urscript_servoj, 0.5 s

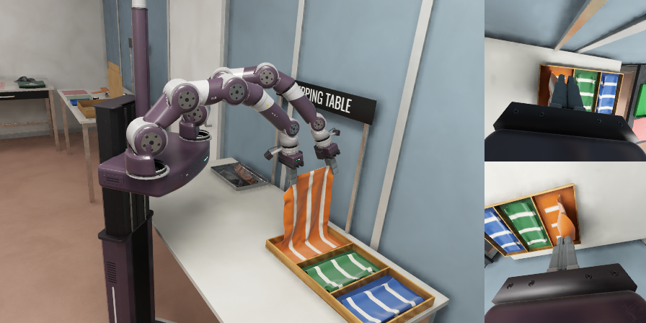R joints -43 42 30 56 0 41 -3, 465 183 319, 14 13 -98, -72 70 -1, 2. L joints 16 40 28 68 -1 19 -149, 614 349 323, 42 12 -90, 67 -71 22, 5. Torso joints 921. Base. Camera 603 -1120 885, -24 90 -36, 96 27 6
servoj([-0.7436, 0.7324, 0.5216, 0.9765, -0.0041, 0.7135, -0.0541]) # right
rq_move(251) # right
servoj([0.2791, 0.6930, 0.4871, 1.1818, -0.0125, 0.3278, -2.6058]) # left
rq_move(240) # left
set_torso([0.921])
set_base([0.000, 0.000, 0.0000])

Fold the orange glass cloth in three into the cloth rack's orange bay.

servoj([-0.7806, 0.7977, 0.5257, 0.9482, 0.0003, 0.6889, -0.0207]) # right
rq_move(255) # right
servoj([0.3137, 0.7171, 0.5053, 1.1874, -0.0211, 0.3095, -2.6281]) # left
rq_move(250) # left
set_base([0.000, 0.000, -0.0005])
